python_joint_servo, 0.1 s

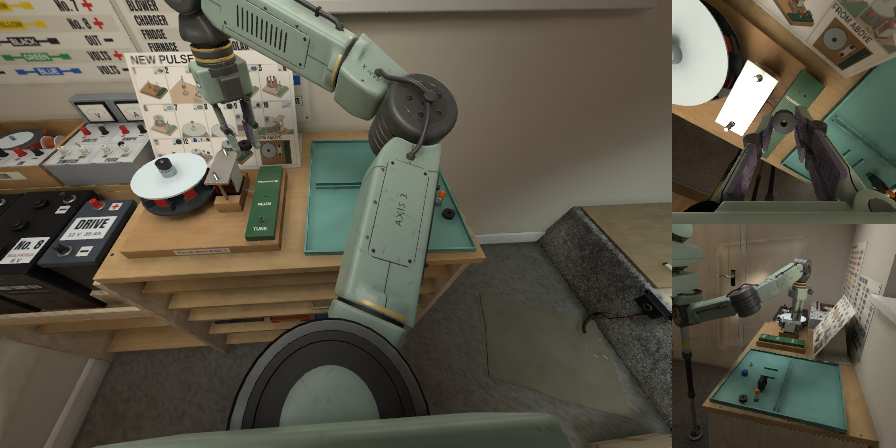R joints 27 110 -71 87 110 -109 -149, 705 170 177, -1 0 -100, 57 -82 -1, 28. Torso joints 565. Base. Head -3 52. Camera 232 -4 468, 62 -4 -78, -6 -100 0
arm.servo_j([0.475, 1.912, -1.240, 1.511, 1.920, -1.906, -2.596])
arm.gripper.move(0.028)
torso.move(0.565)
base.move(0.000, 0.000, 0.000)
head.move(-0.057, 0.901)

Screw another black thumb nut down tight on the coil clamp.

arm.servo_j([0.359, 1.915, -1.267, 1.407, 1.880, -1.913, -2.766])
arm.gripper.move(0.017)
head.move(-0.055, 0.899)
